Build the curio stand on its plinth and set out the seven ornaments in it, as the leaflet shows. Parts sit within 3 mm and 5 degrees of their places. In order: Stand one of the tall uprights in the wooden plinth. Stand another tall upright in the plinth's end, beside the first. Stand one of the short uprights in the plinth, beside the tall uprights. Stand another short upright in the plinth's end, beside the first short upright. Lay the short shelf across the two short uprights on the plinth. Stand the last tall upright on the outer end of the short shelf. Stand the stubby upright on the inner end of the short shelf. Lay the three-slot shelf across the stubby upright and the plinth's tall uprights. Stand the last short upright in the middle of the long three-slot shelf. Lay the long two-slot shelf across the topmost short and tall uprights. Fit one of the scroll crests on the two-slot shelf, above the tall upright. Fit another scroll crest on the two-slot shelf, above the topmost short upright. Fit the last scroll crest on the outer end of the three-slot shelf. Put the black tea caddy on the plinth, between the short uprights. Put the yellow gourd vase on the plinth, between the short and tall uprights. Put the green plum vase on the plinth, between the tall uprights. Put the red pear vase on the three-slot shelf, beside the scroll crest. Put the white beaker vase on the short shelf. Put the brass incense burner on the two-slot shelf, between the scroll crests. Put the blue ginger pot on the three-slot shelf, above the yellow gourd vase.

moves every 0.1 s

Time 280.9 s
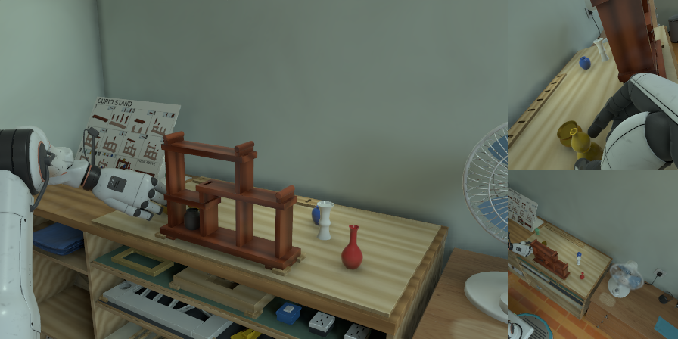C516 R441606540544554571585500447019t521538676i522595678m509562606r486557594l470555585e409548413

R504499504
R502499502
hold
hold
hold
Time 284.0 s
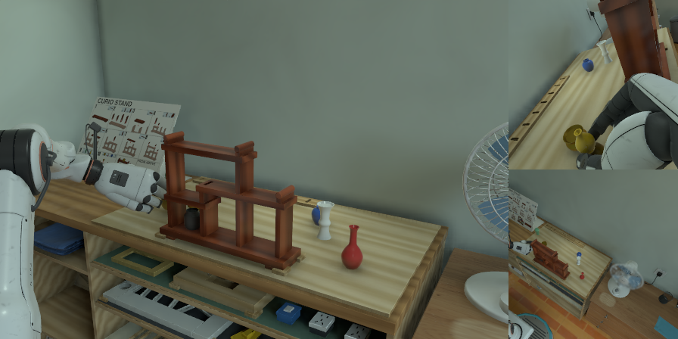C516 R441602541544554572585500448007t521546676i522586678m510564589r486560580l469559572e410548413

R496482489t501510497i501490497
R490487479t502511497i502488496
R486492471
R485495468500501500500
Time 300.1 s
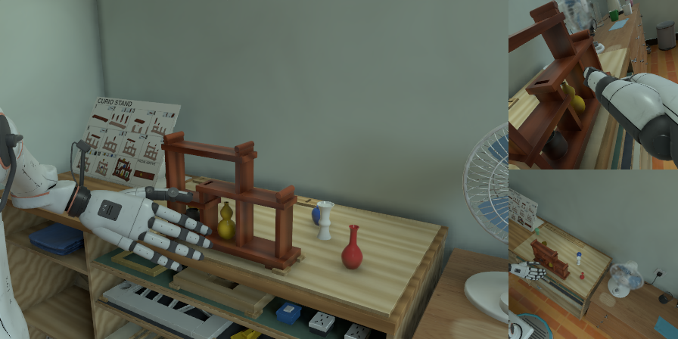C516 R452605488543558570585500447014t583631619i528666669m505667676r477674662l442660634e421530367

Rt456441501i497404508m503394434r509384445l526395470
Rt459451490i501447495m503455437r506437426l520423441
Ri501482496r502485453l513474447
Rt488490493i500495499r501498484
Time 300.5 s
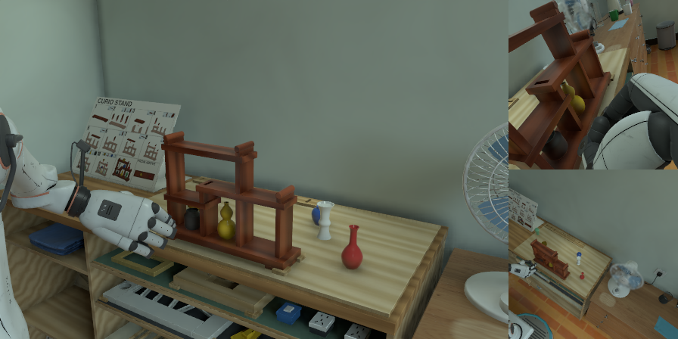C516 R452604488543558569585500447000t536568618i524572678m509562609r486558598l467555591e421530367

Rt497497498i501494498m500500497l501500494
R500500500500501499500t498497499i500497499r500500499
R500501502t498498499
R499502504501502498500t498499499
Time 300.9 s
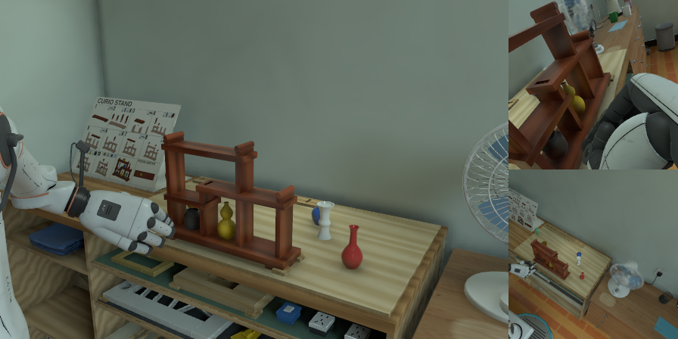C516 R452605488544557569584499446000t532563615i525567677m509562606r486557594l468555585e421530369

R498502506502504496500t498500499i500501500
R496503509502505495500
R496504512502506495500
R496504514502507494500
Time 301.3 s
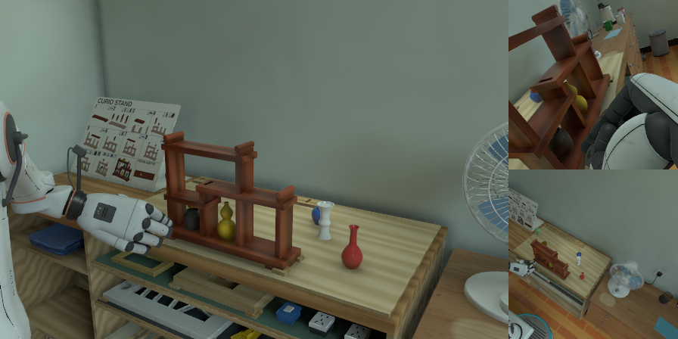C516 R451606492553552567580495440000t530562614i525565676m509562606r486557594l468555585e418531378

R495504514502507494500
R495504512502506494500
R497504510502504495500
R498503507502503496500
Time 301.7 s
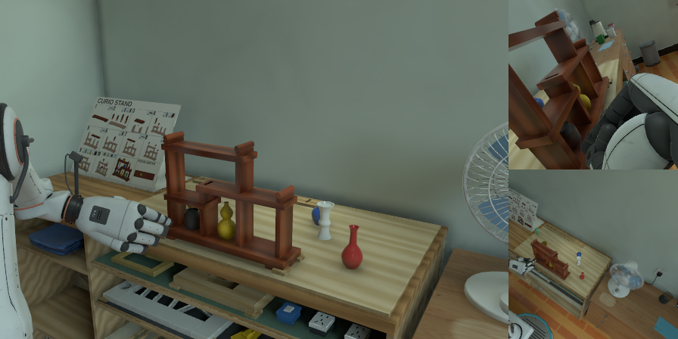C516 R449607497563546563574490433000t530562614i525565676m509562606r486557594l468555585e413536391

R498501504502502498500
R499500502501501499500
hold
hold
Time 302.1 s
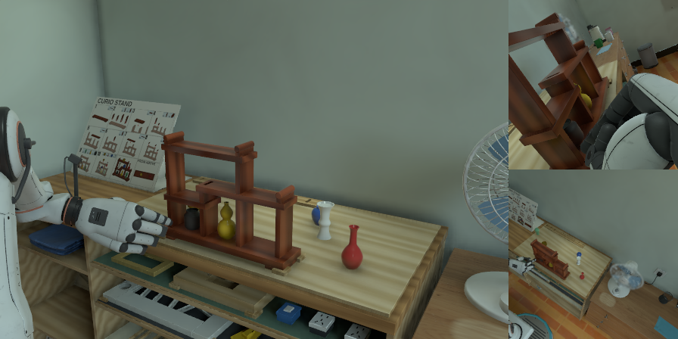C516 R449608499565544562572489431000t530562614i525565676m509562606r486557594l468555585e412537395

hold
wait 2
R501499500
R501499501
R502499503
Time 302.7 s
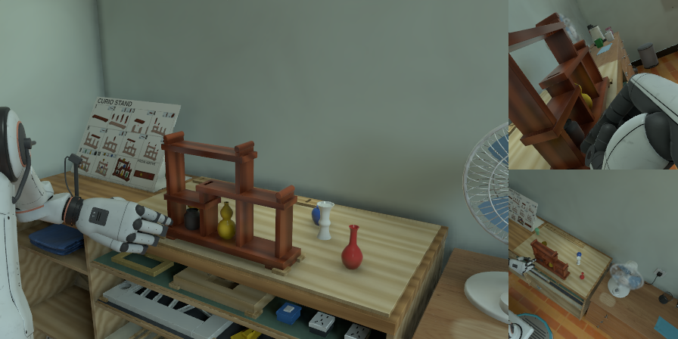C516 R449608499565544562572490431000t530562614i525565676m509562606r486557594l468555585e412537395

R503499503
R503499503
R502499503
R500499499
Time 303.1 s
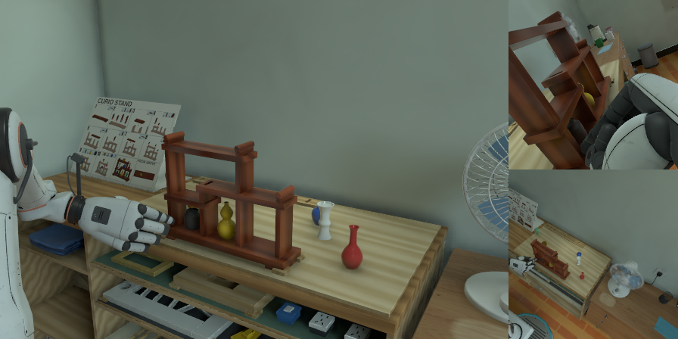C516 R450608501565544562572490431000t530562614i525565676m509562606r486557594l468555585e412537396

hold
Ri499504501
hold
Ri499505502
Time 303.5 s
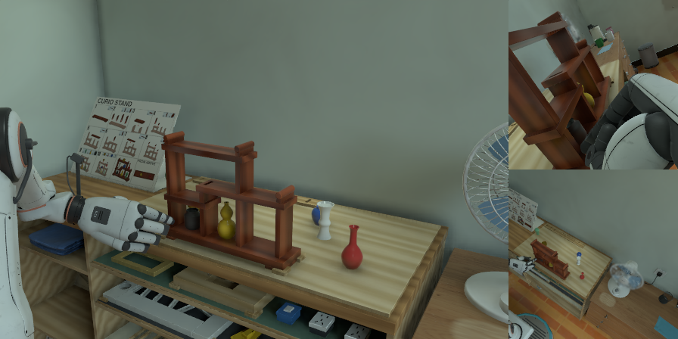C516 R449608500565544562572490431000t530562614i525565676m509562606r486557594l468555585e412537395

hold
Ri499506502
R501500499i499504501
R502500498i500501500
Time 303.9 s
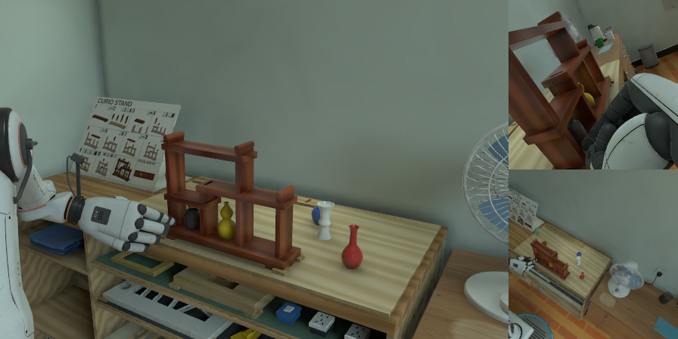C516 R450608500565544562572490431000t530563614i524571678m509562606r486557594l468555585e412537395

R503500496500501500500i500498499
R504500496
R504500498i500497499
R504500501
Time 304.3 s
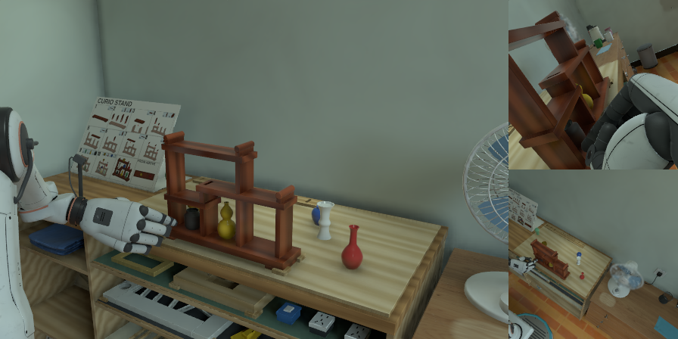C516 R451608500566544561572489431000t530563614i524568676m509562606r486557594l468555585e412537395

R503499503
R503499503
R504499503
R504500504
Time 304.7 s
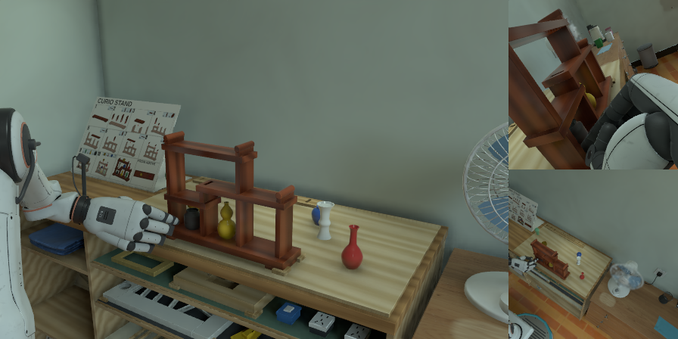C516 R452608501566544561571490431000t530563614i525567676m509562606r486557594l468555585e412538396

R503499504
R502499503
R503499503
R503499503
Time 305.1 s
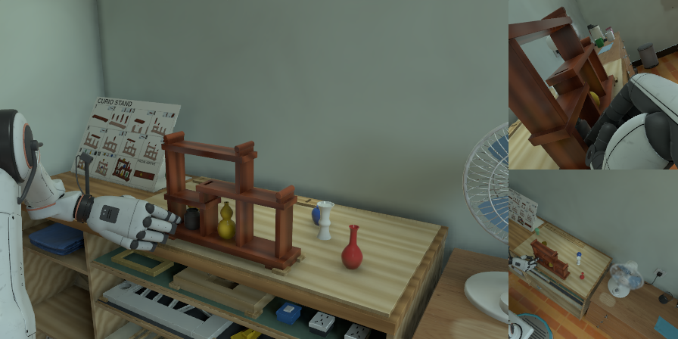C516 R454608503566544561571489431000t530563614i525567676m509562606r486557594l468555585e412538398

R504499503
R504499503
R503499503
R502499502
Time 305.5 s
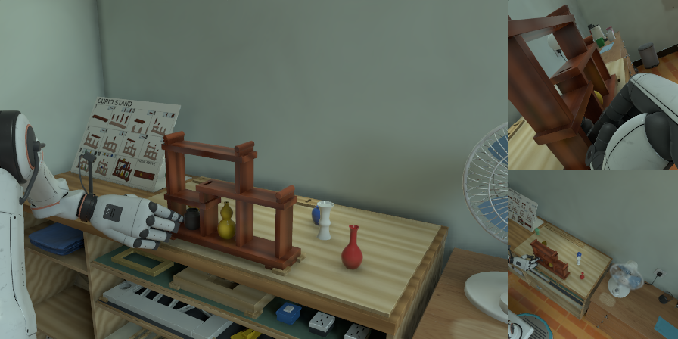C516 R455608505566544561571489431000t530563614i525567676m509562606r486557594l468555585e413539399

hold
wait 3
R501499500
R502499501
R502500501
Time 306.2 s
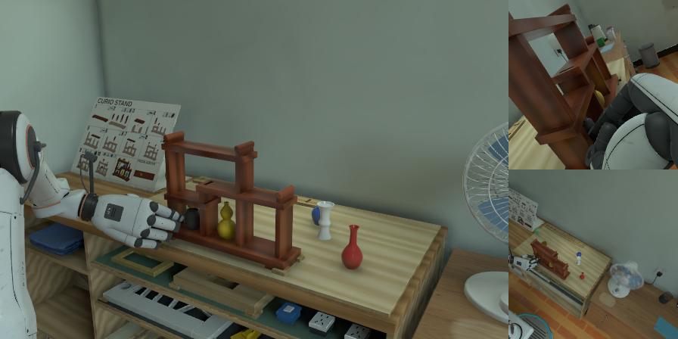C516 R455608506566544561571490431000t530563614i525567676m509562606r486557594l468555585e413539399

R502500500i500501501
hold
R501498499
R501499498
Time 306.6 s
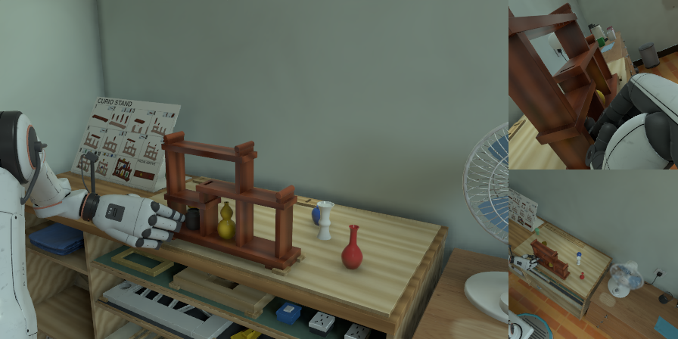C516 R456608506566544561571489431000t530563614i525568677m509562606r486557594l468555585e413539399

R501499498
R501499498
Ri500499500
R501499499
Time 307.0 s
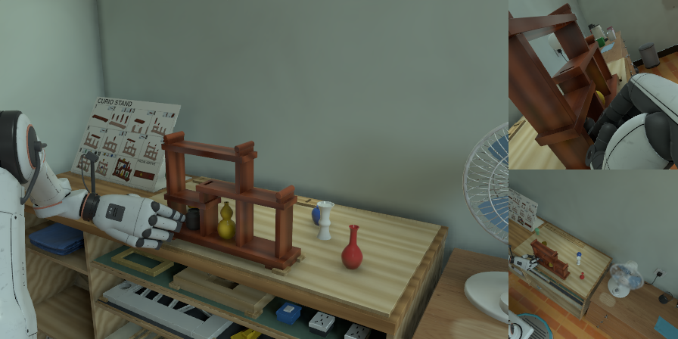C516 R456608506566544561572489431000t530563614i525568677m509562606r486557594l468555585e413539399

R501499499i500501500
hold
hold
R500499498i499502501
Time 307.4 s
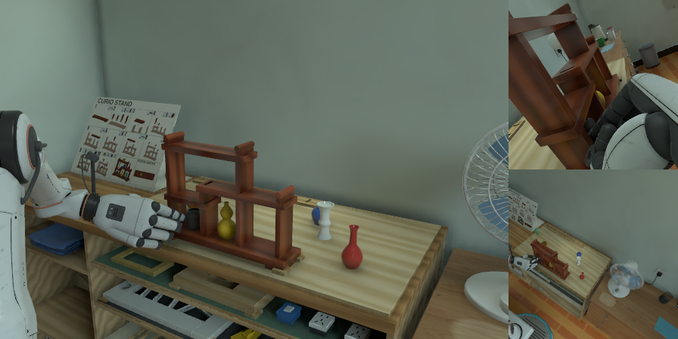C516 R456608506566544561572489431000t530562614i525565676m509562606r486557594l468555585e413539399

R499499497
R497499496
R496499494
R495500491
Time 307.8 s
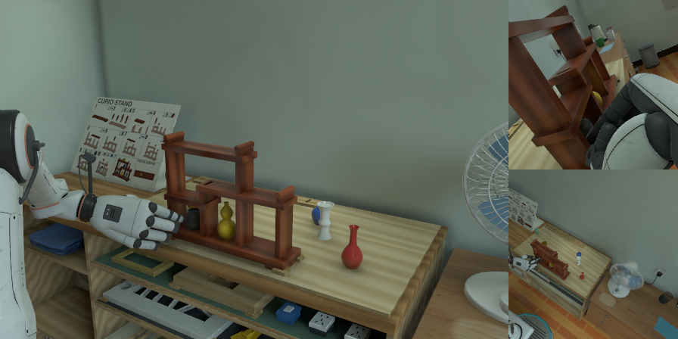C516 R454608504566544561572490431000t530563614i524568677m509562606r486557594l468555585e413538398

R494500489
R492500486
R490499484
R489498483
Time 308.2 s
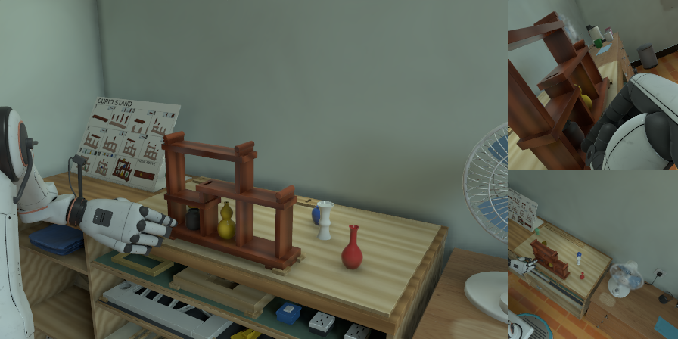C516 R450608498566543562572490431000t530563614i524568677m509562606r486557594l468555585e412537394

R487496486500499501500
R480491496499496503500
R474485507498493506500
R472482516497491508500
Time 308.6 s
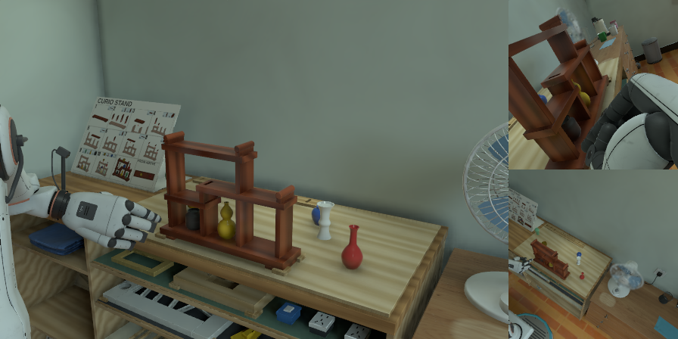C516 R440604498558548565577493437000t530563614i524568677m509562606r486557594l468555585e412535389

R472482521496490509500
R475483525496488509500
R481485528497488508500
R489488533497488506500
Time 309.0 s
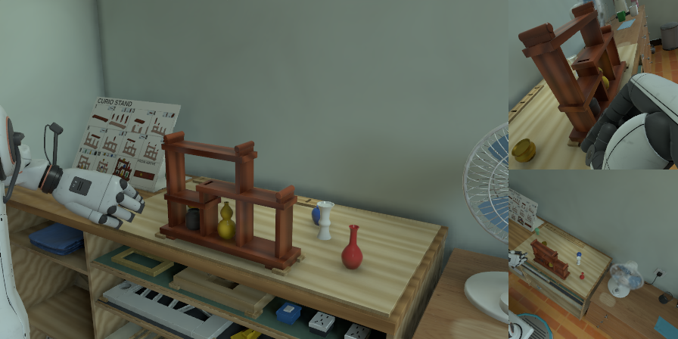C516 R429598510541558570587499450000t530563614i524568677m509562606r486557594l468555585e412534387

R497492537496488503500
R504495540496488502500
R507496541497488502500
R507496541498487502500
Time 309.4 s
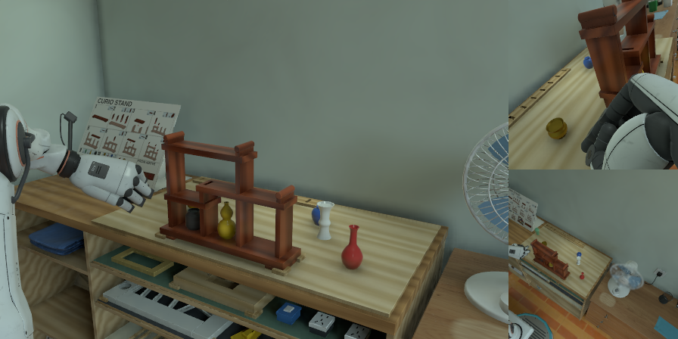C516 R430597528527564572594499465000t530563614i524568677m509562606r486557594l468555585e412537393

R507496541497487501500
R507498542497488501500
R508500543498488502500
R511503541498488501500
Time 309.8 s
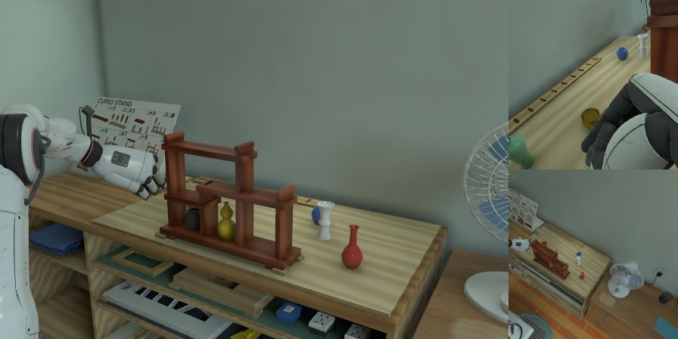C516 R431597546513568572598500482000t530563614i524568677m509562606r486557594l468555585e413540402

R513507540499488500500
R513511538500489500500
R513513536500489500500
R512512532500490500500
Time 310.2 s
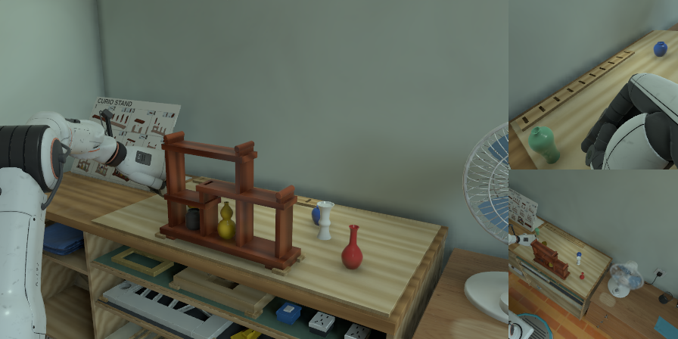C516 R436602563502570571600500498000t530563614i524568677m509562606r486557594l468555585e416546412

R510510526500492500500
R507505518500495500500
R506503511501497500500
R504501505501498500500
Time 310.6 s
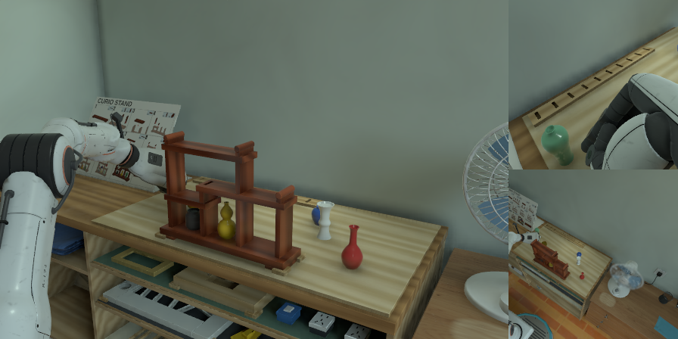C516 R438605570497571571600500505000t530563614i524568677m509562606r486557594l468555585e418550418

hold
hold
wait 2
Ri500501500
Rt500501511i498512504
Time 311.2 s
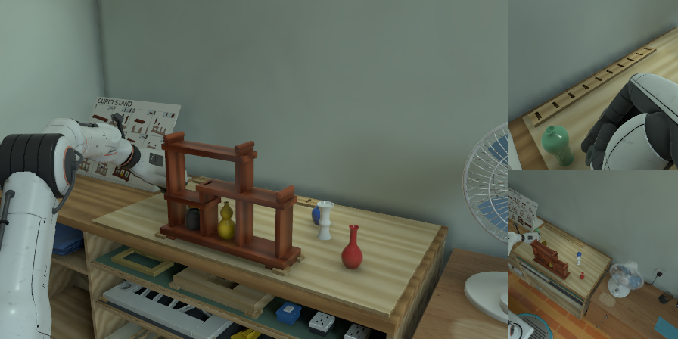C516 R438605571497570571600500505000t530563614i524568677m509562606r486557594l468555585e418550418

Rt498490540i497536507
Rt494457560i497563503l501500500
Rt493425547i497560497
Rt494434520i500538495l501500500
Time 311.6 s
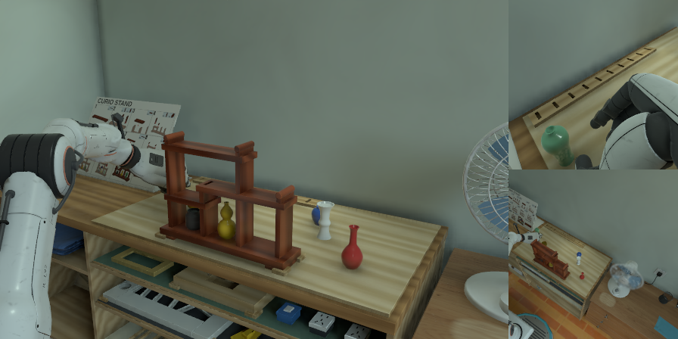C516 R438605571497570571600500505050t524522676i521625682m509562606r486557594l469555585e418550418

Rt498467501l501500500
Rt499488497i501513496
hold
hold
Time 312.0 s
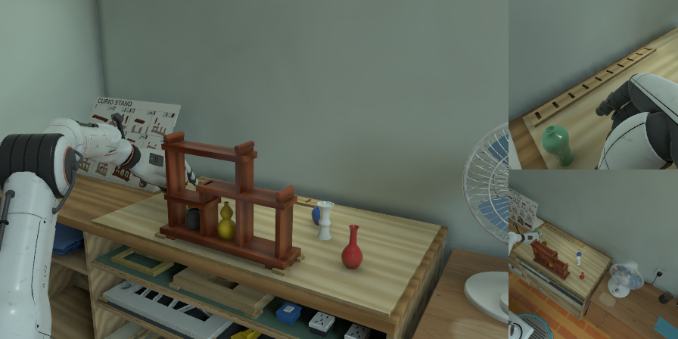C516 R438605571497570571600500505096t521485675i521644678m509562606r486557594l470555585e418550418

hold
hold
R500499501t500507501i500499500
R500500502t500512502i500494501
R500502504t500516501i500491500
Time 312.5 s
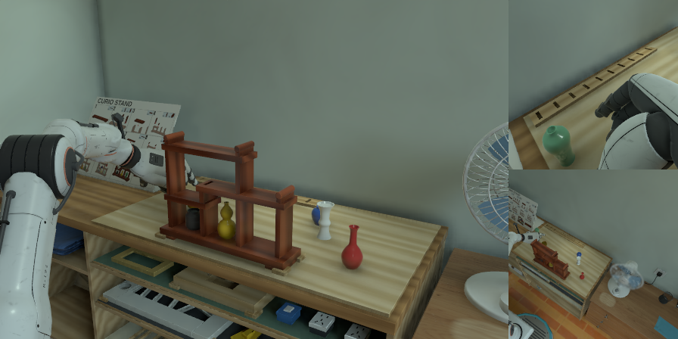C516 R438606571497570571600500505087t521491676i522637679m509562606r486557594l470555585e418551418

R500503506t500513501i500494499
R500504508t500511500
R500506508t500512500i500494499
R500504509t500510500i500490500
